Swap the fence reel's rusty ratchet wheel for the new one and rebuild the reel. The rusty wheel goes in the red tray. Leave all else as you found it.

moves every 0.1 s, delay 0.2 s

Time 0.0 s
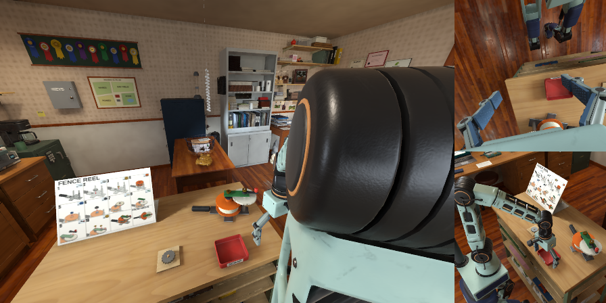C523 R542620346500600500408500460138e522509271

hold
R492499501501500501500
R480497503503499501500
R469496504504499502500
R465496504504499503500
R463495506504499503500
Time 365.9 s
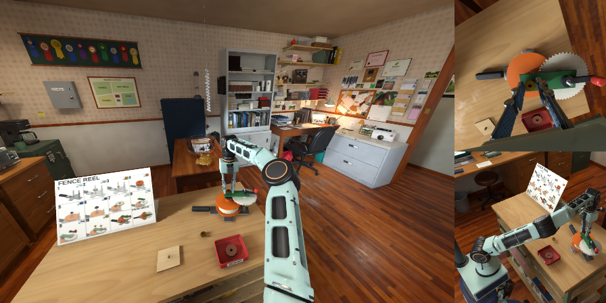C523 R502631425500600500599500516026e540561346

hold
hold
hold
R500500500500522500500
R500500500500543500500
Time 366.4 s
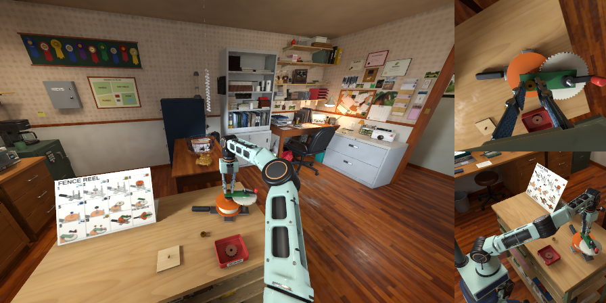C523 R502631425500600500599500516025e540561346

R500500500500551500500
R501500500500551500500e497495498
R501500500500550500500e497496499
R501500500500551500500e496495498
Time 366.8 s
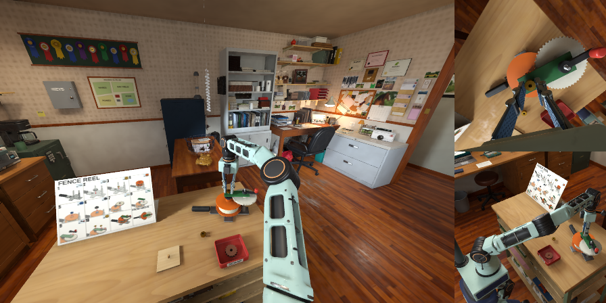C523 R502631426500600500590500457025e538559345

R501500500500551500500e495494498
R501500500500552500500e495493498
R501500500500551499500e495493498
R501500500500551499500
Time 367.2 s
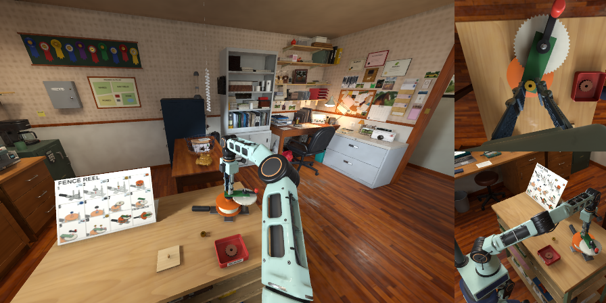C523 R502631426499600500536500407025e536556344

R501500500500551500500
R501500500500551500500
R501500500500551500500
R501500500500552500500
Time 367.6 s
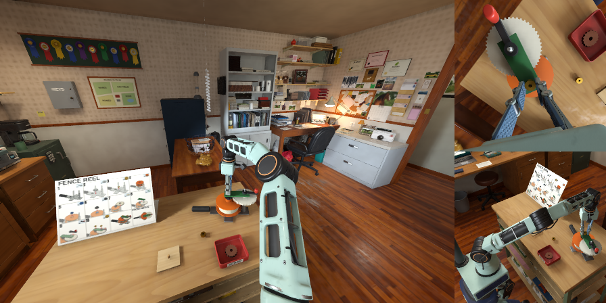C523 R502631426500600500470500405025e534554344

R500501500499551500500e494497499
R500501500499551500500e494498499
R500501499500551500500e493497498
R500501499500551500500e493497498
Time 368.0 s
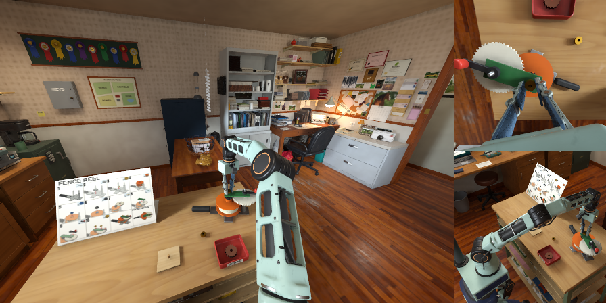C523 R502631426500600500412500453025e531552343

R500501500499551500500e492496499
R500501500499552500500e491496499
R500501500500552500500e492496498
R500500500500551500500e492497498
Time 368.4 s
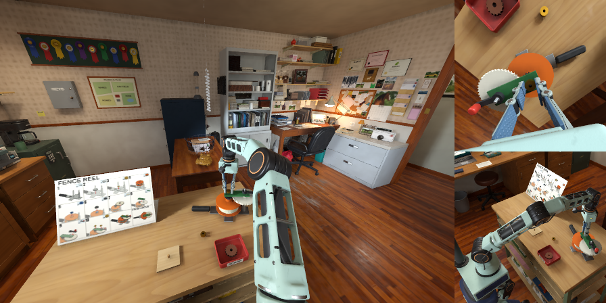C523 R502631425500600500404500526025e528550342

R500500500500551500500e491497498
R499500500500551499500e491497498
R499500500500551499500
R500500500500551500500
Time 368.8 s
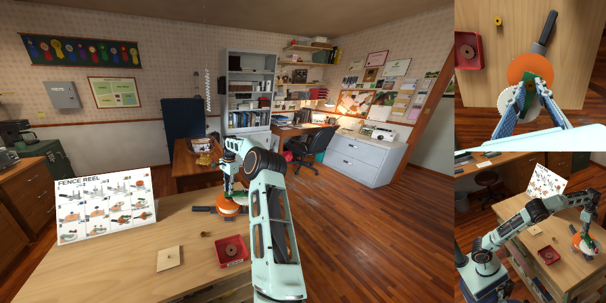C523 R502631425500600500449500586025e524548341

R500500500500551500500
R500500500500551500500
R500500500500552500500
R500500500500547500500
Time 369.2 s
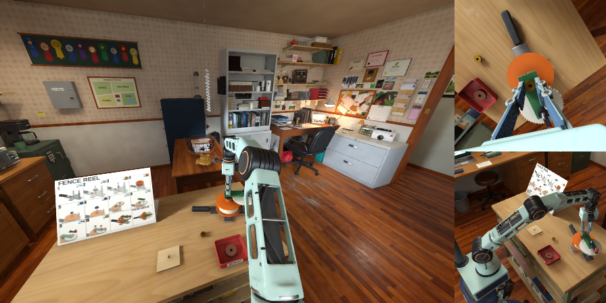C523 R502631425500600500523500597025e520547341

R500500500500529500500
R500500500500511500500
hold
hold
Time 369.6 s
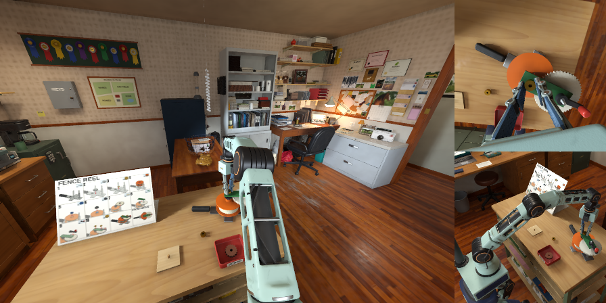C523 R502631425500600500577500563025e516546340

R500500500500499500514
R500500500500500500513
R500500500500500500500
hold
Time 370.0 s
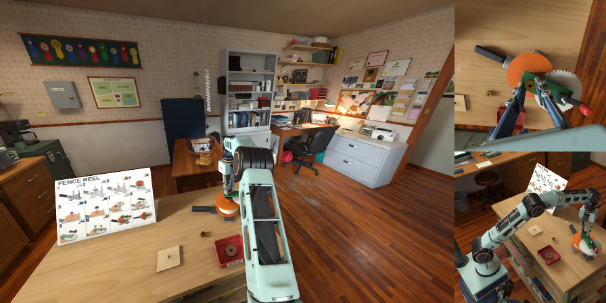C523 R502631425500600500578500563030e516546340

R500500500500496500500
R500500500500479500500e507502502
R501500500500460500500e510503502
R501500500500451500500e510503502
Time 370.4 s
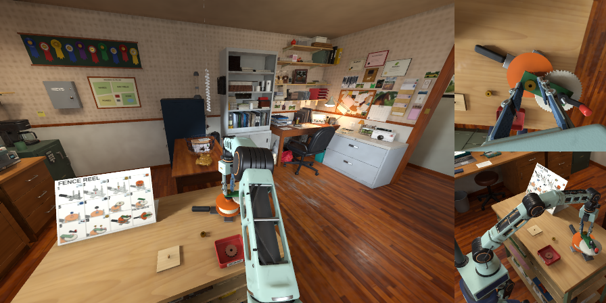C523 R502631425500600500574500568038e517546340

R500500500500449500500e509502502
R500500500500449500500e509502502
R500500500500448500500e509503502
R500500500500449500500e509503502
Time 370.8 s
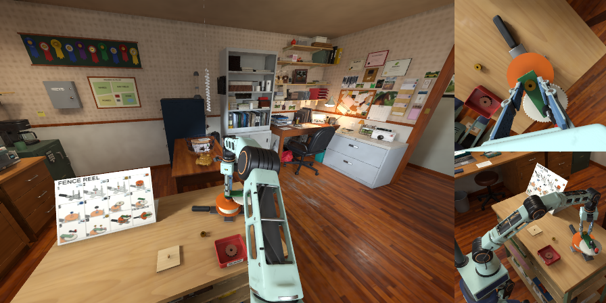C523 R502631425500600500520500598038e520547341

R500500500500449500500e509503502
R500500500500449500500e508504502
R500501500500449500500e508504502
R500500500500449500500e508504503
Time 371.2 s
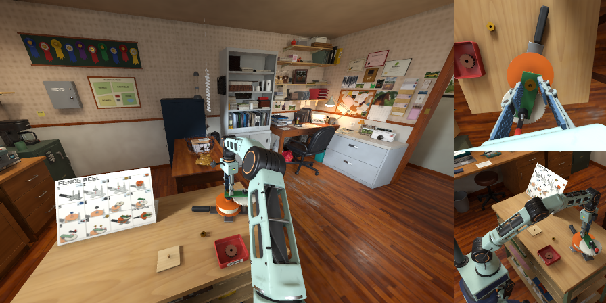C523 R502631425500600500438500578038e525549341

R501500500500449500500e508505503
R500500500500449500500e508505503
R500500500500449500500e508505503
R500500500500449500500e507505503
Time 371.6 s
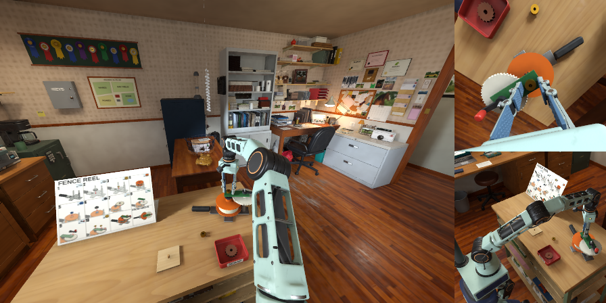C523 R502631426500600500403500522038e528550342

R500501500500449500500e507505502
R500500500500449500500e507505502
R499500499500449500500e507505502
R500500500500449500500e507506502
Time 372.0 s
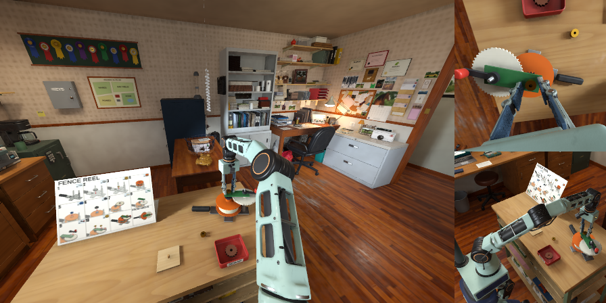C523 R502631426500600500414500448038e531552343

R500500500500449500500e506506503
R500500500500449500500e506506502
R500500500500449500500e506506502
R500500500500449500500e506506502
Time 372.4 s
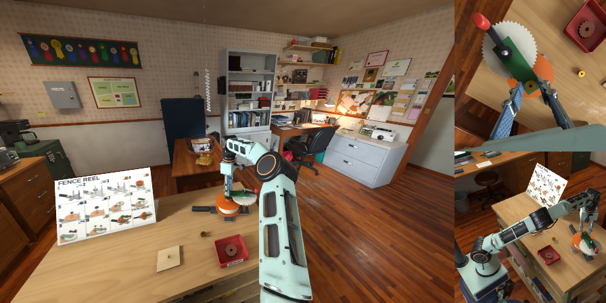C523 R502631426500600500474500403038e534555344

R500501500500450500500e506506502
R500501500500449500500e506506502
R500500500500449500500e505506502
R500500500500448500500e505506502
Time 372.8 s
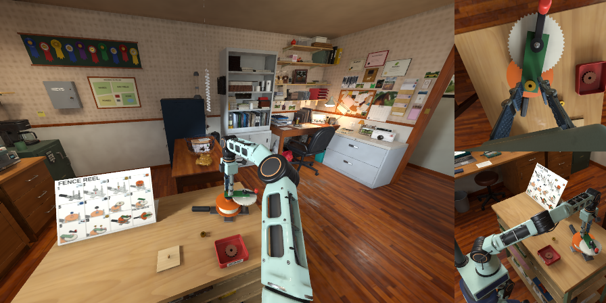C523 R502632426500600500556500417038e537558345

R500500500501449500500e505506501
R500500500501450500500e504506501
R500500500500453500500e503506502
R500500501500470500500e502504502
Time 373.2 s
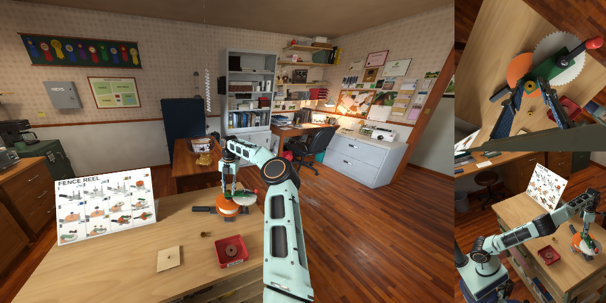C523 R502631425500600500596500471038e539560346

R500500500500489500500e501501501
hold
hold
R500501501500500500475
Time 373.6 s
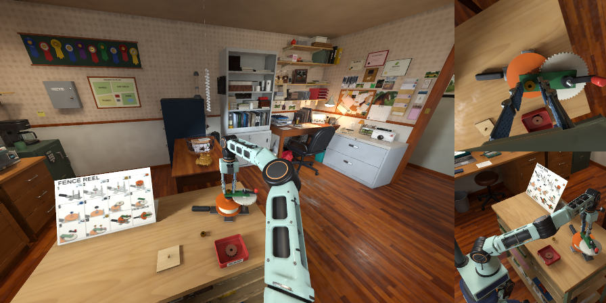C523 R502631425500600500599500516038e540561346

hold
R500500500
hold
hold
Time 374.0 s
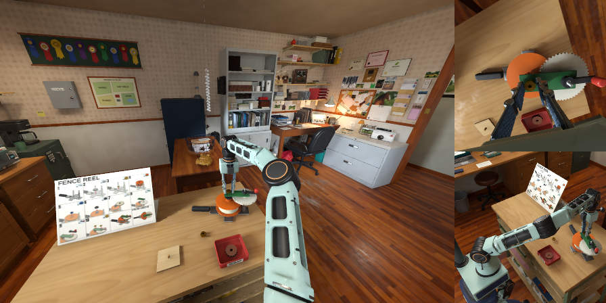C523 R502631426500600500599500516025e540562346

hold
hold
hold
R500500500500522500500
R500500499500543500500
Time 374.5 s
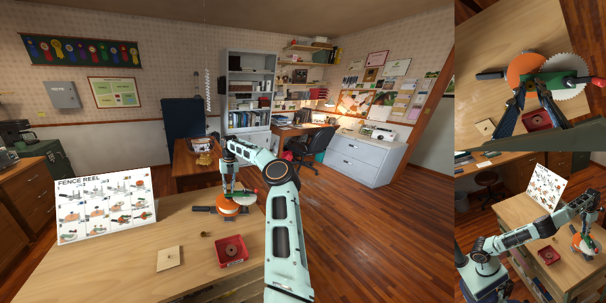C523 R502631426500600500599500516024e540562346

R500499500500550500500
R500499500500551500500e496495499
R500499499500552500500e496495499
R500499499500551500500e495494498
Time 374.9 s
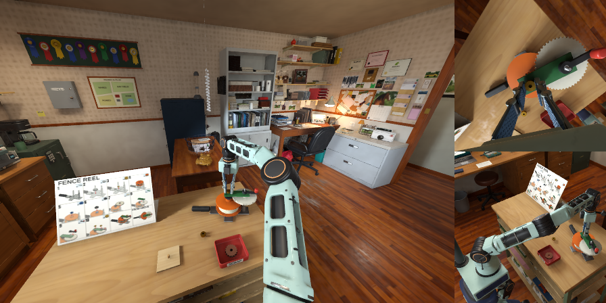C523 R502631426500600500594500467024e538559345

R499499499500550500500e494494499
R499499499500551500500e494494499
R499499500500551500500e493494499
R499499500500551500500e493494499
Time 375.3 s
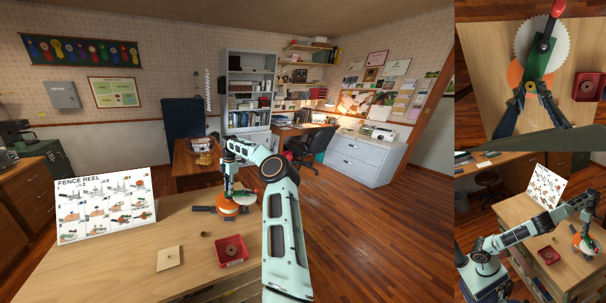C523 R502631426500600500545500411024e537557345

R499499500500552500500
R499499500500551500500
R499499500500551500500
R499499500500551500500
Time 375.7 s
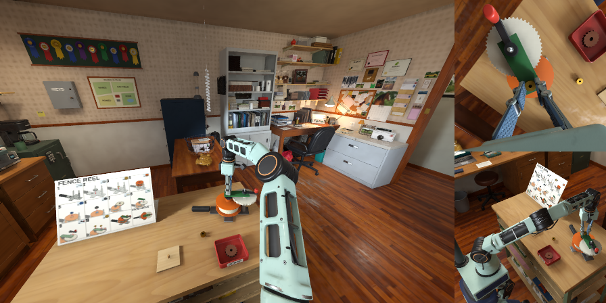C523 R502632425500600500470500405024e534554344

R499499500500552500500
R499499500500552500500e495497499
R499499500500551500500
R500499500500551500500
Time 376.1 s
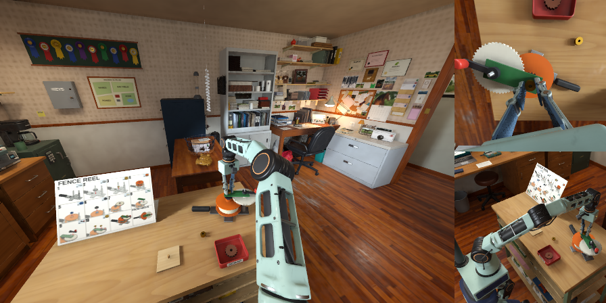C523 R502632425500600500408500461024e530551343

R500499500500551500500
R500500501500552500500
R500500501500551500500
R500499501500551500500
